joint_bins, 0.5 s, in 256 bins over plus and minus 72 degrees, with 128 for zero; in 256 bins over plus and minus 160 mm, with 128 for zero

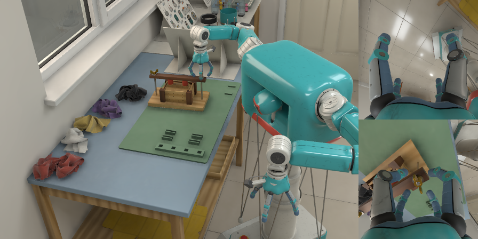R joints -50 64 63 139 92 -106 -44, 143 -509 181, 0 0 -100, 50 86 0, 58, tips 0 -35 123, 34 0 123, 0 36 123, -34 0 123. L joints 64 91 -54 117 -79 90 -17, 385 397 213, 0 0 -100, 51 -86 0, 126, tips 0 73 123, 73 0 123, 0 -73 123, -73 0 123. Torso joints 420. Base. Camera 1036 1161 1224, -34 -75 -57, -89 45 -6

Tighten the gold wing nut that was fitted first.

129 132 137 125 136 123 129 113 128 128 128 128 128 128 128 127 128 128 128 128 130 129 128 128 130 130 128 255 128 128 128 128 128 128 128 128 128 128 128 128 121 128 128 128
